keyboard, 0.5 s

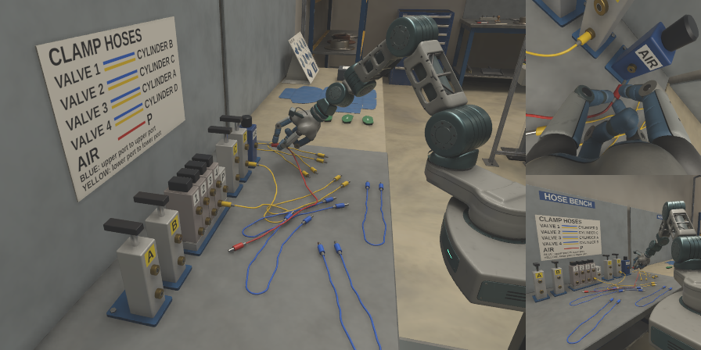R 63 523 1222, -67 72 18, 26 0 96, 3, tips 0 -12 157, 25 0 159, 0 10 157, 23 0 99. Base. Camera 606, 0 46 89, 100 1 0

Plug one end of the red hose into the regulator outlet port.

> a9 f6 w4 x3
